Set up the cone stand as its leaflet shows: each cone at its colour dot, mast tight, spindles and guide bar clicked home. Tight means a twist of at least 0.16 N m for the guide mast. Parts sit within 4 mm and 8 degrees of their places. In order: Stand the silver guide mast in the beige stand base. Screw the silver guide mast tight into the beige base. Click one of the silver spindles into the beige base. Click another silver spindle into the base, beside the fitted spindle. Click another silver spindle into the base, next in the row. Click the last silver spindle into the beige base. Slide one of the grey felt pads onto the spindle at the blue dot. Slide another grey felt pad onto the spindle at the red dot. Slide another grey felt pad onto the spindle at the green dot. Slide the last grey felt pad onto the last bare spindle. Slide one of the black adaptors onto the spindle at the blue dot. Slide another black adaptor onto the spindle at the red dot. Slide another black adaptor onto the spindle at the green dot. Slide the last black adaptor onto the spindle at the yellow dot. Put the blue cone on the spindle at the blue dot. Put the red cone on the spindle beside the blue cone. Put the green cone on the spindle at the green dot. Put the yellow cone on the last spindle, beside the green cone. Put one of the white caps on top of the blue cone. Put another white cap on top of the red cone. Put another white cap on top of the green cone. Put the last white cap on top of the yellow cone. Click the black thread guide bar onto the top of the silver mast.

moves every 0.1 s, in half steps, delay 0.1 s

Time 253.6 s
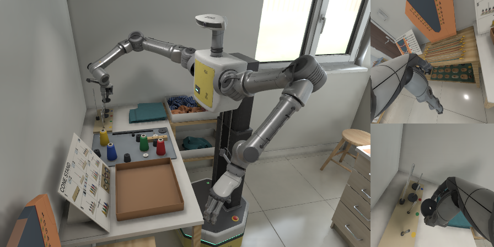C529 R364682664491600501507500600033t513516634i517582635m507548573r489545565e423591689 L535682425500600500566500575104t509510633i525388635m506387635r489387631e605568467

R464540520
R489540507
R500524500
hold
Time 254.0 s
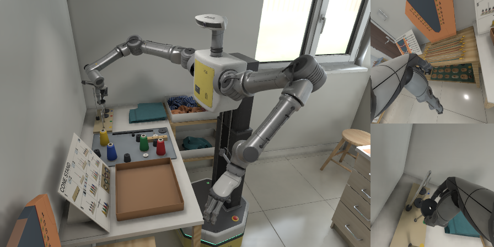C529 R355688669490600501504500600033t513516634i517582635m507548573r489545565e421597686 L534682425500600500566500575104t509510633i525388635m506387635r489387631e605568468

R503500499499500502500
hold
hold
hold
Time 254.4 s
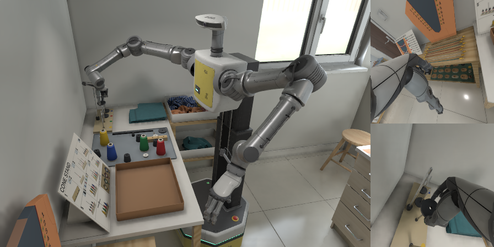C529 R355691669489599501504500600033t513516634i517582635m507548573r489545565e420597686 L535682425500600500566500575104t509510633i525388635m506387635r489387631e605568468

hold
hold
R503498499
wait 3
R503510502
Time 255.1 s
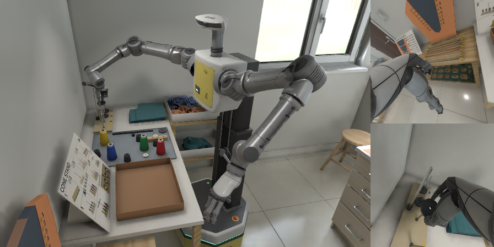C529 R355691669489599501504500600033t513516634i517582635m507548573r489545565e420597686 L535682425500600500566500575104t509510633i525388635m506387635r489387631e605568468

R503520502
R502522501
R502520501499500502500
R504526500500500507500
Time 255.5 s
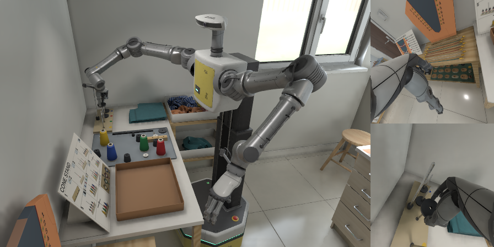C529 R355694669489599500504500600033t513516634i517582635m507548573r489545565e420599685 L535682425500600500566500575104t509510633i525388635m506387635r489387631e605568468

R506532501500500514500
R506538501499500516500
R504542500499500516500
R504542500501500517500
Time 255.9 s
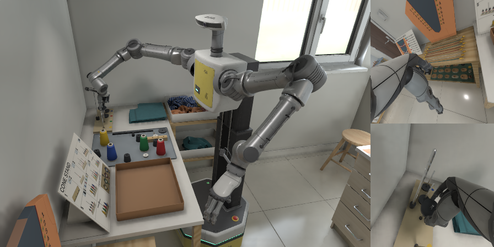C529 R356701669481598501504500600033t513516634i517582635m507548573r489545565e420602685 L535682425500600500566500575104t509510633i525388635m506387635r489387631e605568468

R505542503502500515500
R506544501500500514500
R504544500499500513500
R503552502499500509500
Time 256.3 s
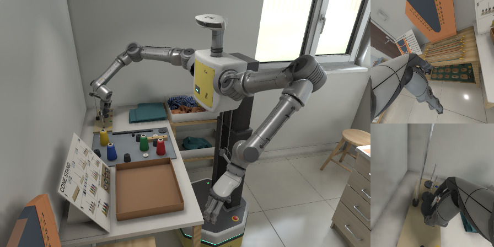C529 R356711669470595501504500600033t513516634i517582635m507548573r489545565e419608684 L535682425500600500566500575104t509510633i525388635m506387635r489387631e605568468

R502560501
R502556501
R502540501
R502520501
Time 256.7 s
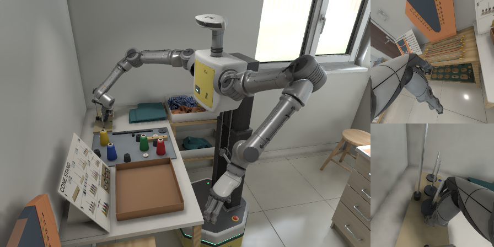C529 R356722669466594501504500600033t513516634i517582635m507548573r489545565e418616680 L535682425500600500566500575104t509510633i525388635m506387635r489387631e605568468

hold
hold
hold
Rt500503500
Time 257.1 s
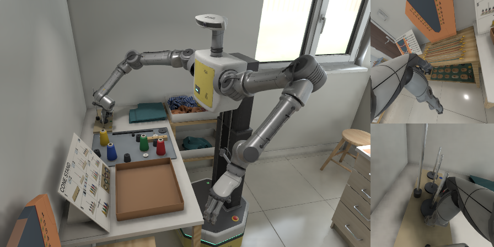C529 R356726669466594501504500600033t513516634i517582635m507548573r489545565e418618679 L535682425500600500566500575104t509510633i525388635m506387635r489387631e605568468

R503496502t500501500i500499500
Rt500499500i500501500
R509496501
R530484497t500499500i500501500
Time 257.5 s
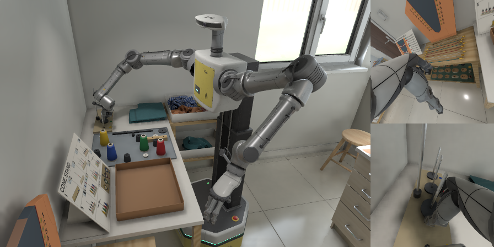C529 R356726669466594501504500600034t513515634i517583635m507548573r489545565e418618680 L535682425500600500566500575104t509510633i525388635m506387635r489387631e605568468

R554474496500502500500t500498500i500501500
R579474490500508500500t500496500i500505500m500500502r500499502e504468517
R595480484499512497500i500506500m500499505r500499504e503474511
R603488479500514496500m500499506r500499505
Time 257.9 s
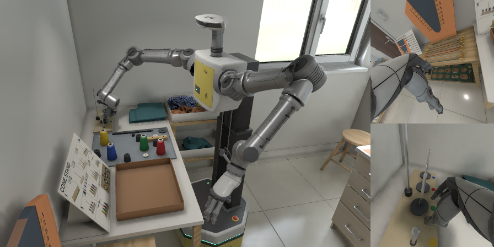C529 R364722668466594501505500600035t513514634i517584635m507548573r489545565e419612684 L535682425500600500566500575104t509510633i525388635m506387635r489387631e605568467

R602494476499514494500i499503500
R604494477499516494500r500500502
R604496477499516494500m500501501
R605496476499516494500r500500501
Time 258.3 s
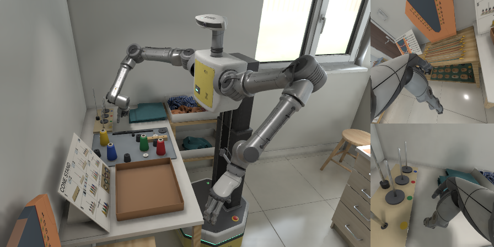C529 R387720663468595504515501599041t512511634i516590635m507547579r489543570e420610686 L535682425500600500566500575104t509510633i525388635m506387635r489387631e605568468

R605494476499516494500
R605494476499516494500m500500501
R604496477499516494500e494516482
R604496477500516496500
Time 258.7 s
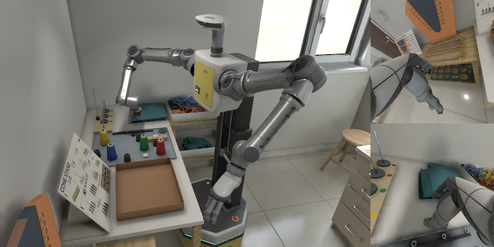C529 R412718657471596507528502596042t512511634i516590635m507547580r489543571e420612686 L535682425500600500566500575104t509510633i525388635m506387635r489387631e605568468

R604496477500516496500
R604496477499516494500
R604496477499516494500
R604494477499516494500
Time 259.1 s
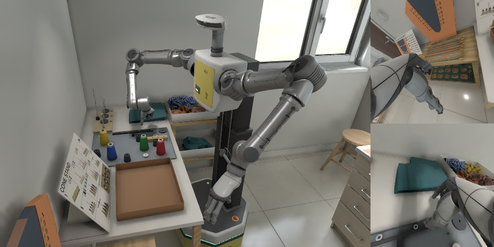C529 R432718652474596509538501593041t512511634i516590635m507547580r489543571e419617682 L535682425500600500566500575104t509510633i525388635m506387635r489387631e604568467

R605496476499516494500
R598496479499514494500
R589498482499512494500
R561512489498510496500e501536475
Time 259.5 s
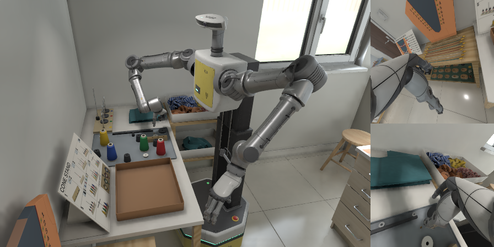C529 R457716646479597512549500587041t512511634i516590635m507547580r489543571e418627675 L535682425500600500566500575104t509510633i525388635m506387635r489387631e604568467

R533524497
R513516501
hold
R501500503
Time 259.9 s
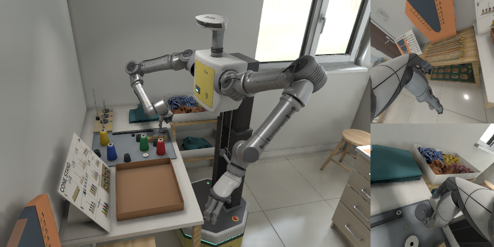C529 R466719644480597512553500585041t512511634i516590635m507547580r489543571e419633672 L535682425500600500566500575104t509510633i525388635m506387635r489387631e605568467

R501500503500502500500
hold
hold
hold
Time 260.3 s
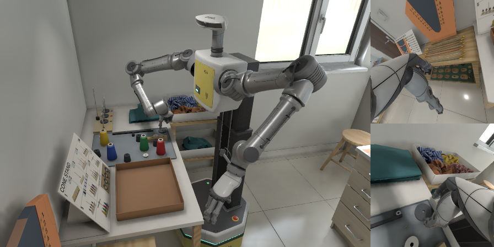C529 R466720644481597512554500584041t512511634i516590635m507547580r489543571e419633672 L535682425500600500566500575104t509510633i525388635m506387635r489387631e605568467

hold
hold
R499500502
hold
R501500503
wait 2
R495524504t500501500i500498500
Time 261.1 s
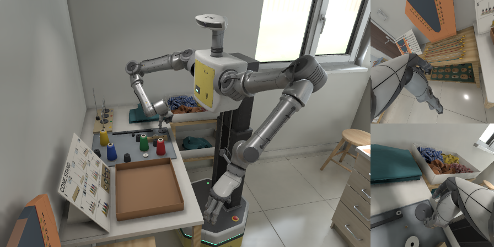C529 R466720645481597512554500584041t512511634i516590635m507547580r489543571e419633672 L535682425500600500566500575104t509510633i525388635m506387635r489387631e605568467

R489548507t499500500i501497500
R489550507t500502500i501495500m500500497r500500498
R493538507498498499500t500501500i500499500m500500499r501500500
R497520505t500499500i500499500r501500500
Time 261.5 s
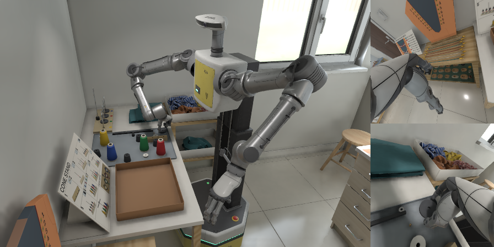C529 R464729645481597512554500584039t512512634i517586635m507547579r489543571e420637672 L535682425500600500566500575104t509510633i525388635m506387635r489387631e605568467

R501506503500500500500t500502500i500497500m500500499r500500499
Rt500502500m500500497r499500497
hold
Rt500501500i499504500m500500502r500500502
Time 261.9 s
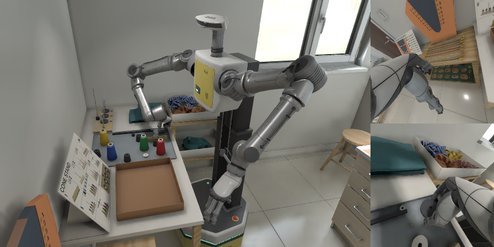C529 R463730646481597512553500585037t512513634i517584635m507547577r489543569e421638672 L535682425500600500566500575104t509510633i525388635m506387635r489387631e604568467

Ri500501500
Rt501503500
hold
Rt501504500m500500501
Rt500501500i500498500
Rt500507500i500493500m500500499r500500498
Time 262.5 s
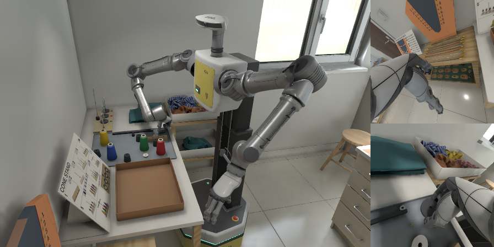C529 R463730645481597512553500585037t513513634i517585635m507547580r489543571e421638672 L535682425500600500566500575104t509510633i525388635m506387635r489387631e605568467

Rt501512499i501487499m500500496r500500497
Rt501515498i501487498r500500497
Rt501516498i501487498m500500497r500500497
Rt501514498i501488498m500500497r500500497
